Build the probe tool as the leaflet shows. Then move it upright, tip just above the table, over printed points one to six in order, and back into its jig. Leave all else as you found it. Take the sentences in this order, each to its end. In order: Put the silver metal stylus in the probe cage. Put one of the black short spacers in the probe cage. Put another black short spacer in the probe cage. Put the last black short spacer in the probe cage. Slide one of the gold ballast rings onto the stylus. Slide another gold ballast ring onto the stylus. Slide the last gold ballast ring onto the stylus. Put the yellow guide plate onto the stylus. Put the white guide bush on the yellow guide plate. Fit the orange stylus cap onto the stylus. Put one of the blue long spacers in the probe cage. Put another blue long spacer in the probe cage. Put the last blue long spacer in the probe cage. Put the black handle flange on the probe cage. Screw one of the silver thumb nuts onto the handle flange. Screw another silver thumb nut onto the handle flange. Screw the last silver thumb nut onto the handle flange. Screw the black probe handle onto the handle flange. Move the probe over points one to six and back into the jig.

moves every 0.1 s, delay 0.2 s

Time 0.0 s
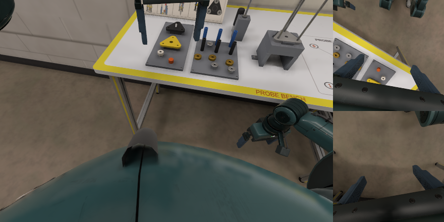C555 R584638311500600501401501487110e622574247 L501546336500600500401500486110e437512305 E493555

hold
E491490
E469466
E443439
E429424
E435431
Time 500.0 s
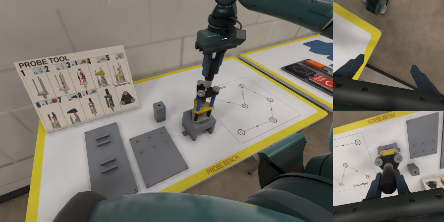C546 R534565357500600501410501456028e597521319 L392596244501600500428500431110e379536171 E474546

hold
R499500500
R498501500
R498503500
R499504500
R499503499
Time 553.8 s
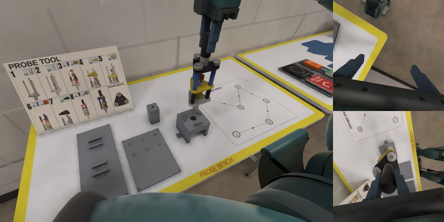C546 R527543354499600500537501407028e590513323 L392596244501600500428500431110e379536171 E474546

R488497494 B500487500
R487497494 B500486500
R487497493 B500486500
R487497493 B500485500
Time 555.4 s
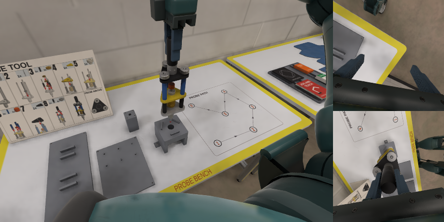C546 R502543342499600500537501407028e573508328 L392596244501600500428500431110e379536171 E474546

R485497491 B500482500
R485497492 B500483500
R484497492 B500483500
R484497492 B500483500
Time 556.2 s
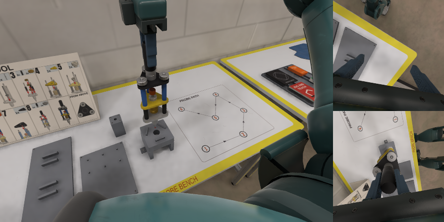C546 R489543335499600500537501407028e561504330 L392596244501600500428500431110e379536171 E474546

R486497492 B500484500
R487497493 B500485500
R487498493 B500486500
R487497493 B500486501
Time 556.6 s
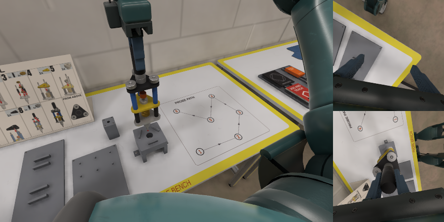C546 R483543332499600500537501407028e556503330 L392596244501600500428500431110e379536171 E474546

R488497494 B500487501
R489497494 B500487500
R489497494 B500488500
R489497494e491495497 B500488500
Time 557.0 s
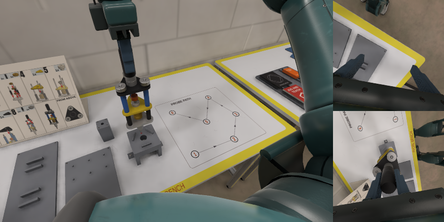C546 R477543329499600500537501407028e551502330 L392596244501600500428500431110e379536171 E474546

R490497495 B500489500
R491497495 B500490500
R492497496 B500491500
R492497496 B500492500
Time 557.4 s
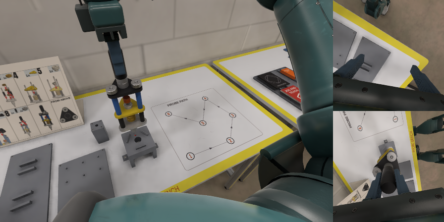C546 R473543327499600500537500407028e546501329 L392596244501600500428500431110e379536171 E474546

R493497496 B500492500
R494497496 B500493500
R495497497 B500494500
R496497497 B500495500
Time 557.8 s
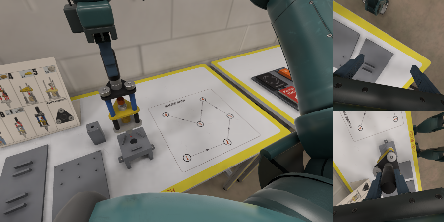C546 R469543325499600500537501407028e543501329 L392596244501600500428500431110e379536171 E474546

R496498497 B500495500
R497497498 B500496500
R498497499
B500499500
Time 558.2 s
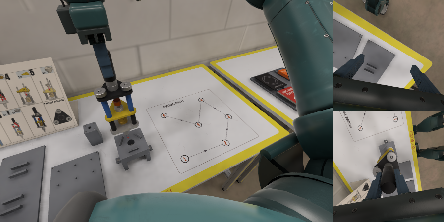C546 R467543324499600500537501407028e541500329 L392596244501600500428500431110e379536171 E474546

hold
hold
R503497500
R505497499
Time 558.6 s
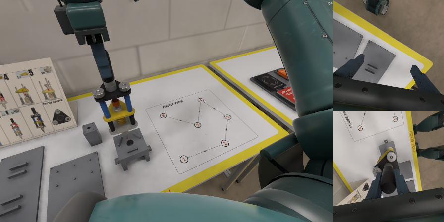C546 R467543324499600500537501407028e540500329 L392596244501600500428500431110e379536171 E474546

R508497498
R511497498
R516497498
R520497498
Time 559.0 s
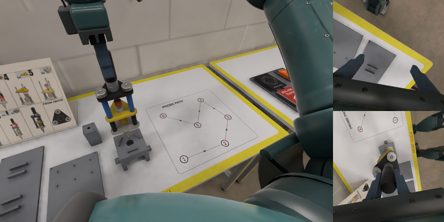C546 R468543324499600500537501407028e542501329 L392596244501600500428500431110e379536171 E474546

R523497498
R524497498
R524497498
R524497497
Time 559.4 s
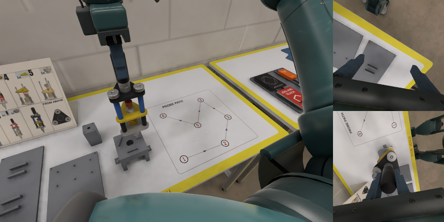C546 R477543323499600500537501407028e550501330 L392596244501600500428500431110e379536171 E474546

R524498496e524500497
R524499497
R524501497
R524503498
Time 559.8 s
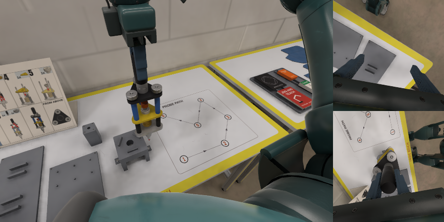C546 R487543322499600501537501407028e560503329 L392596244501600500428500431110e379536171 E474546

R523506498
R521509498
R519511497
R518512497
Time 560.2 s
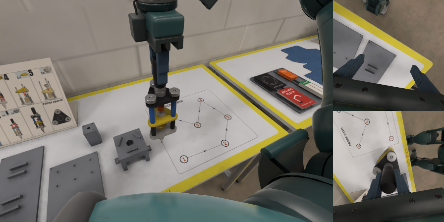C546 R496545322499600500537501407028e570506328 L392596244501600500428500431110e379536171 E474546

R517512498
R517513498e518508495
R517513498
R518512498
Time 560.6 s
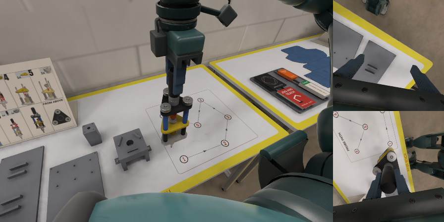C546 R504551321499600501537501407028e578510327 L392596244501600500428500431110e379536171 E474546

R517513498
R516515498
R512516499
R508516500
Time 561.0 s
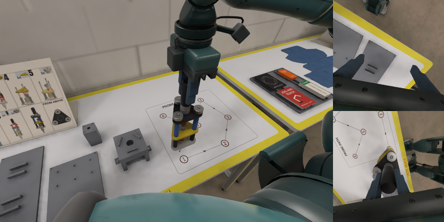C546 R513559320499600501537501407028e586515325 L392596244501600500428500431110e379536171 E474546

R504514500
R502511499
R501507499
R500503499
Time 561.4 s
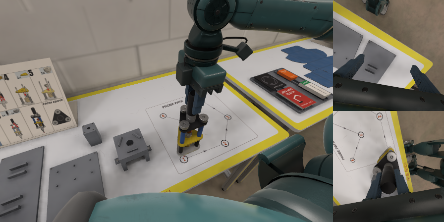C546 R517567320499600500537501407028e591519323 L392596244501600500428500431110e379536171 E474546

hold
hold
hold
R501497500
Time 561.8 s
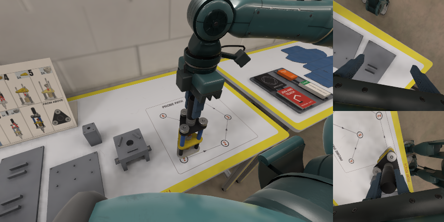C546 R517569320499600500537501407028e591521323 L392596244501600500428500431110e379536171 E474546

R503497501
R505498502
R507498503
R510498504
R513497504e512501491
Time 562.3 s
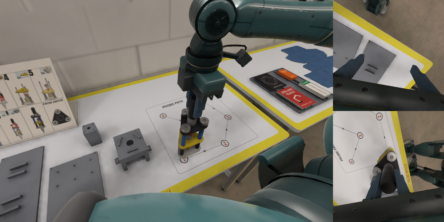C546 R518569321499600500537501407028e592521323 L392596244501600500428500431110e379536171 E474546

R515497505
R515496506
R515497506
R515497506
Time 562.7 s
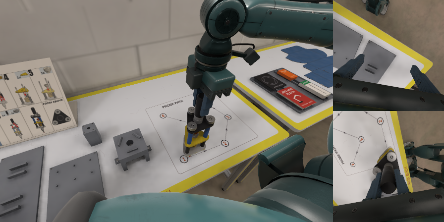C546 R523570323499600500537501407028e597522319 L392596244501600500428500431110e379536171 E474546

R516497506
R515497506
R515497506
R515498506
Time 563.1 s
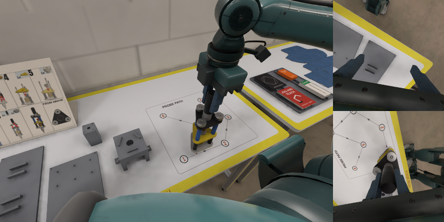C546 R530569326499600500537501407028e603525315 L392596244501600500428500431110e379536171 E474546

R515498506
R515497506
R515497506
R516497505
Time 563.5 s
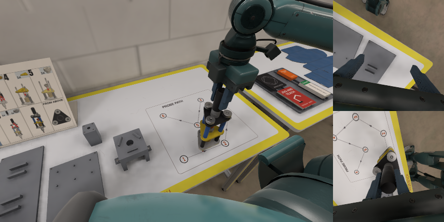C546 R536570328499600500537501407028e608528310 L392596244501600500428500431110e379536171 E474546

R516497505
R515497506
R515498507
R516498506
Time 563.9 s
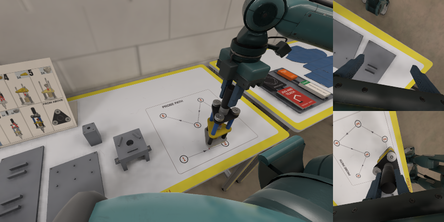C546 R543569331499600500537501407028e612530306 L392596244501600500428500431110e379536171 E474546

R515498506
R514497506
R514497506
R515497506
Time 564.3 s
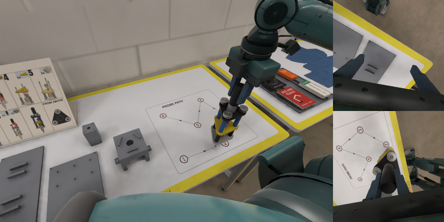C546 R550570334499600500537501407028e615532301 L392596244501600500428500431110e379536171 E474546

R515498505
R514498505
R511497504
R508496504
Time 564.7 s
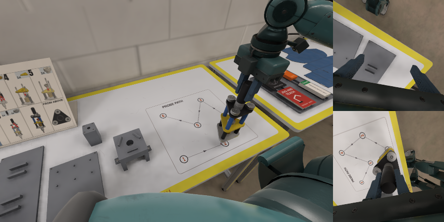C546 R556570337499600500537501407028e617533297 L392596244501600500428500431110e379536171 E474546

R505496503
R503497501
R501497500
hold
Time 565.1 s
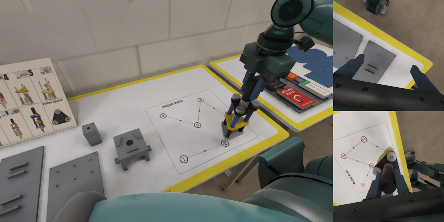C546 R560570339499600500537501407028e618534296 L392596244501600500428500431110e379536171 E474546

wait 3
R500497501
R501497503
R502497505
R502497507
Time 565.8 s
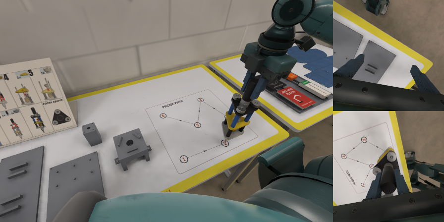C546 R560570339499600500537501407028e618534296 L392596244501600500428500431110e379536171 E474546

R503497510
R504497512
R505497513
R506497514
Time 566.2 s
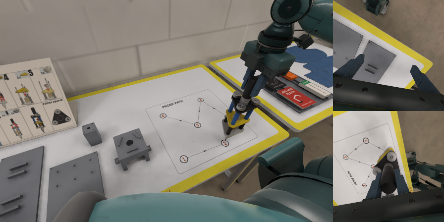C546 R562570342499600500537501407028e618534297 L392596244501600500428500431110e379536171 E474546

R506497514
R505497514
R504496515
R505496515
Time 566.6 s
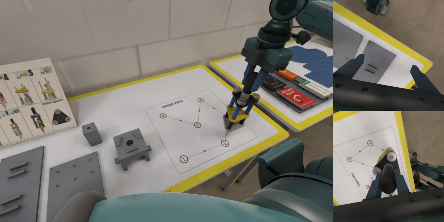C546 R564570348499600500537500407028e617533298 L392596244501600500428500431110e379536171 E474546

R505497515
R505498514
R505498514
R505497514
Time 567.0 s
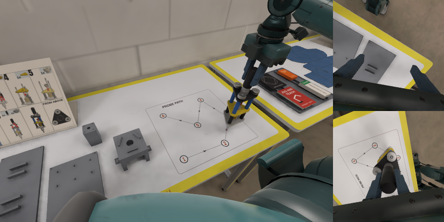C546 R566569355499600500537501407028e615532301 L392596244501600500428500431110e379536171 E474546

R505497514
R505497514
R505497515
R505497515e495494506
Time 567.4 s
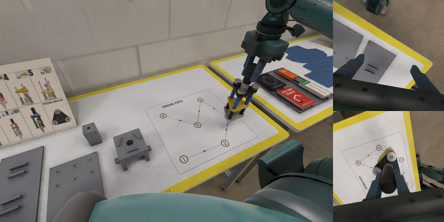C546 R568570361499600500537500407028e613532304 L392596244501600500428500431110e379536171 E474546

R505497515
R505497514
R505497513
R505496513
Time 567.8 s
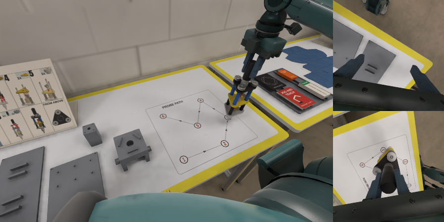C546 R571571368499600500537501407028e611531307 L392597244501600500428500431110e379536171 E474546

R504496511
R503497508
R501497505
R500497503
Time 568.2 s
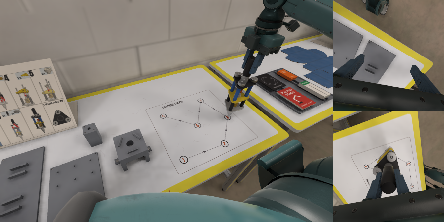C546 R573571374499600500537501407028e609530309 L392597244501600500428500431110e379536171 E474546

R500496501
hold
hold
hold
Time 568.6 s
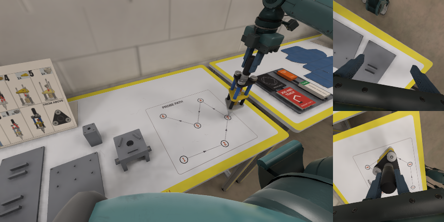C546 R573571376499600500537501407028e608530310 L392597244501600500428500431110e379536171 E474546

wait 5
R498497500
R497497501
R495497503
R494497506
R492497509
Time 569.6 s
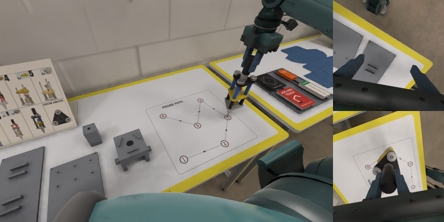C546 R572571376499600500537501407028e607530311 L392597244501600500428500431110e379536171 E474546

R490497510
R489496511e489493510
R489496511
R489496512
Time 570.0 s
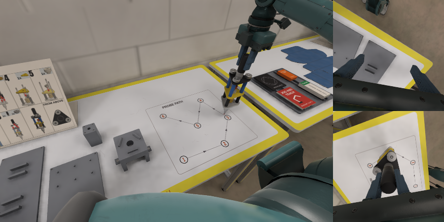C546 R570571379499600500537501407028e604529314 L392597244501600500428500431110e379536171 E474546

R488497512
R488496512
R488496512
R488496512
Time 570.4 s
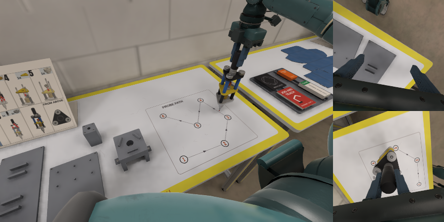C546 R565570385499600500537500407028e599526319 L392596244501600500428500431110e379536171 E474546

R488496512
R488496512
R487497512
R487497512
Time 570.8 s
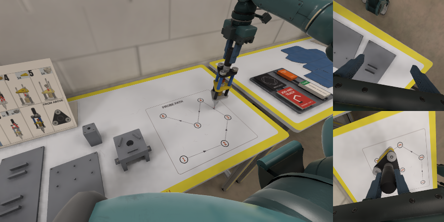C546 R559570391499600500537500407028e592525323 L392596244501600500428500431110e379536171 E474546

R488497512
R488496512e482495509
R488496512 Le500502500
R487497512e479496508
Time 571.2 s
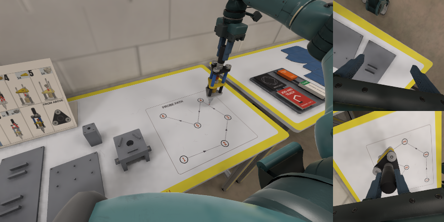C546 R554570396499600500537500407028e585525328 L392596244501600500428500431110e379536171 E474546

R487497512
R489495512
R491496510
R493497508
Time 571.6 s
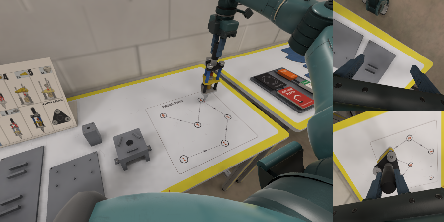C546 R548569402499600500537501407028e576523331 L392596244501600500428500431110e379536171 E474546

R493497506
R495496504
R497496502
hold
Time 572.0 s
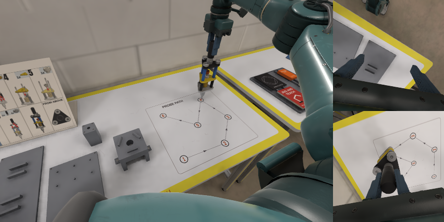C546 R545569405499600500537501407028e568523334 L392596244501600500428500431110e379536171 E474546

hold
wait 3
R499497498
R499497497
R499496495
